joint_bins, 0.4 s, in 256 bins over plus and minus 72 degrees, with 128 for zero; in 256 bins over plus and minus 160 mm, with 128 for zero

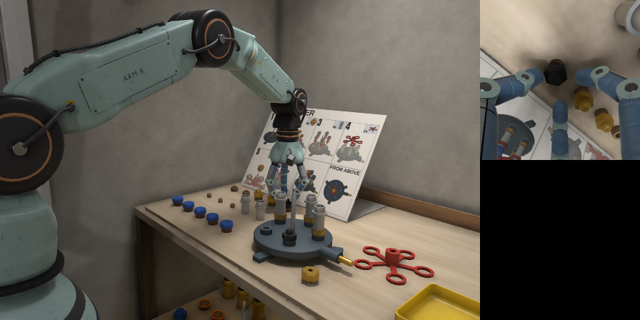R joints -10 53 57 -2 62 -98, 626 115 59, -1 0 -100, -32 95 0, 39, tips 0 -28 147, 23 14 146, -24 14 147. Torso joints 255. Camera -91 -538 379, 63 74 -23, 76 -65 0

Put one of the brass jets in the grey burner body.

122 131 121 127 132 126 73 128 128 128 128 128 128 128 128 128 128
